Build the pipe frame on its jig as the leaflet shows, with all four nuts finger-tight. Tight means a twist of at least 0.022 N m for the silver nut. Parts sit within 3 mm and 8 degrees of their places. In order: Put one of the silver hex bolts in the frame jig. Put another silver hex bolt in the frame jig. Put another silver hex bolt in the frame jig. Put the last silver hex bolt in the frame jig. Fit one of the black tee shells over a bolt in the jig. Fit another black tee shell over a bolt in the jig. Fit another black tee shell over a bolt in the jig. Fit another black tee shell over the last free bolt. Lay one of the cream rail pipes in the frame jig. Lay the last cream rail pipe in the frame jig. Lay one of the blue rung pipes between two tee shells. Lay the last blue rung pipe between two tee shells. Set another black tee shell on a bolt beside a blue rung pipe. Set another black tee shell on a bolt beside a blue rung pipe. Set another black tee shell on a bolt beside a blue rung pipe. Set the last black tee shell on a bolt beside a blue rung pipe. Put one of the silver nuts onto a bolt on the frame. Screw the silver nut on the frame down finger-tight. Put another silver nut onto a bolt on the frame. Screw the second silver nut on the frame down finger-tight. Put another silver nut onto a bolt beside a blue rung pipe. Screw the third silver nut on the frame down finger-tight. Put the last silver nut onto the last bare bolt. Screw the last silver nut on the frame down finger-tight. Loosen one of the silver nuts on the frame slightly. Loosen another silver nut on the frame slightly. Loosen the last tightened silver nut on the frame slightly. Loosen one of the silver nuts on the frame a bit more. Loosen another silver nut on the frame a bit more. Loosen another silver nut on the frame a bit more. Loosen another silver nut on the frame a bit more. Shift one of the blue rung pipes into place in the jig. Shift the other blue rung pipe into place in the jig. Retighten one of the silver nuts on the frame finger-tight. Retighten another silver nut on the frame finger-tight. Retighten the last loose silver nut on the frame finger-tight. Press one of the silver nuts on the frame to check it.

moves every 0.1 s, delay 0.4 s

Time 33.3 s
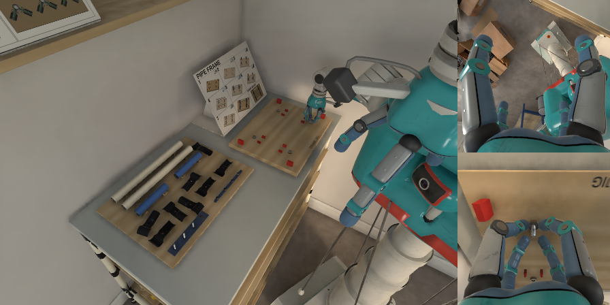C545 R594694504500600500402500478022t500482623i518500623m500518624r483500623e642639450 L545559295500600500445500584126t500573623i573500623m500427623r427500623e605539273

R466474479e490504508
R452485470e480511509
R444492465e472516511
R441494463e466516514
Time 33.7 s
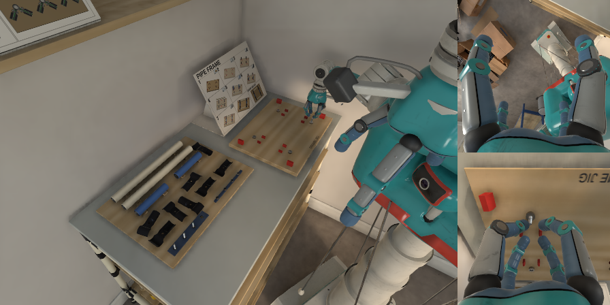C545 R591684501500600500402500478022t500482623i518500623m500518624r482500623e643636452 L545558294500600500445500584126t500573623i573500623m500427623r427500623e605539273

R442494463e467503522
R443494464e467492528
R445495464e462489529
R446495461e457486529
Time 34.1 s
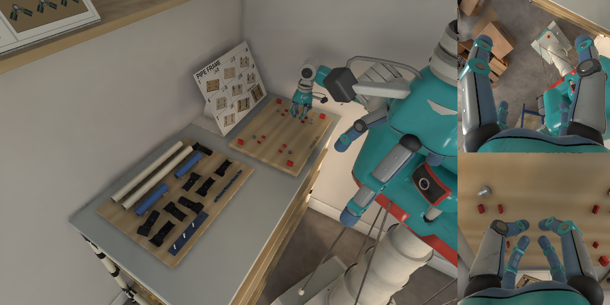C545 R567679486500600500402500478022t500482623i518500623m500518624r482500623e631642457 L545559294500600500445500584126t500573623i573500623m500427623r427500623e605539273

R448495459e452483527
R450496456e447483522
R451497453e441483517
R453497451e439490507
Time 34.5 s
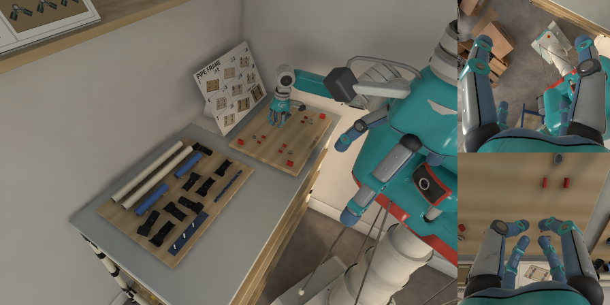C545 R543678469500600500403500478022t500482623i518500623m500518624r482500623e614637469 L545559295500600500445500584126t500573623i573500623m500427623r427500623e605539273

R455498449e437493499
R457499448e437495492
R460500447
R461500446
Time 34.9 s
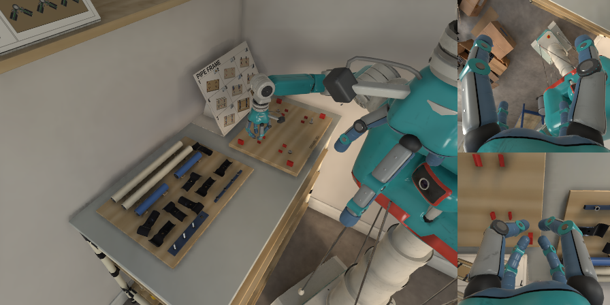C545 R522677448501600500403501478022t500482623i518500623m500518624r482500623e588631476 L545559295500600500445500584126t500573623i573500623m500427623r427500623e605539273

R464501444
R467502443e449504466
R468502442499501501500e452504461
R467501442
